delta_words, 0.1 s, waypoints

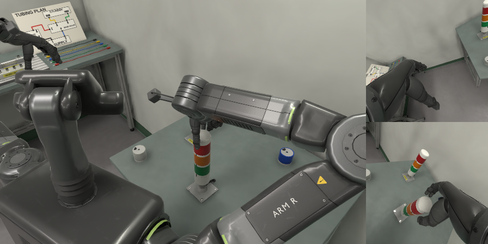R 31 482 545, 1 100 -1, 37 0 93, 66, tips 15 6 124, 24 87 125, 7 88 125, -10 40 62, -22 40 55. L -490 373 799, 0 100 0, -50 0 -86, 96, tips 15 12 123, 21 -106 124, 4 -106 125, -13 -107 122, -28 -104 102. Base. Camera 732, -3 62 78, 100 5 0

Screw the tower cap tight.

R right 0 ccw 28 close 1t500500500i500500500m500500500r500500503l500500502 L right 1 away 1 tipaway 0 B500500500
